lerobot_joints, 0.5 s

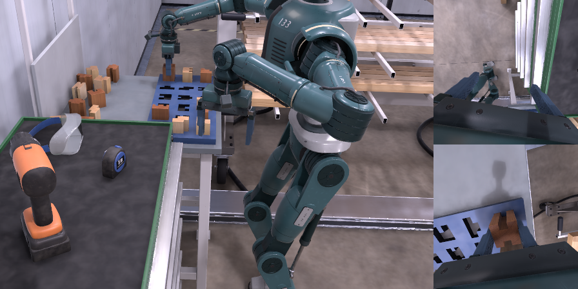R joints 71 70 -85 80 -94 76 14, 459 -480 62, -1 0 -100, -6 -100 0, 46. L joints 109 88 -96 133 -81 99 -64, 301 340 233, 0 0 -100, 94 -34 0, 110. Torso joints 460. Base. Camera 408 1358 825, -7 -85 -52, -100 6 4
{"right_j1.pos": 70.6, "right_j2.pos": 69.6, "right_j3.pos": -84.8, "right_j4.pos": 79.9, "right_j5.pos": -94.5, "right_j6.pos": 76.4, "right_j7.pos": 14.1, "right_grip.pos": 41, "left_j1.pos": 108.8, "left_j2.pos": 88.1, "left_j3.pos": -96.1, "left_j4.pos": 133.1, "left_j5.pos": -80.8, "left_j6.pos": 98.7, "left_j7.pos": -64.5, "left_grip.pos": 100, "t1.pos": 459.5, "forward.pos": 0.0, "left.pos": 0.0, "turn_left.pos": 0.0}

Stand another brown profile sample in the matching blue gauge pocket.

{"right_j1.pos": 70.0, "right_j2.pos": 69.4, "right_j3.pos": -84.9, "right_j4.pos": 79.4, "right_j5.pos": -94.6, "right_j6.pos": 75.6, "right_j7.pos": 13.9, "right_grip.pos": 37, "left_j1.pos": 108.8, "left_j2.pos": 88.1, "left_j3.pos": -96.1, "left_j4.pos": 133.1, "left_j5.pos": -80.8, "left_j6.pos": 98.7, "left_j7.pos": -64.5, "left_grip.pos": 100, "t1.pos": 459.5, "forward.pos": 0.0, "left.pos": 0.0, "turn_left.pos": 0.0}
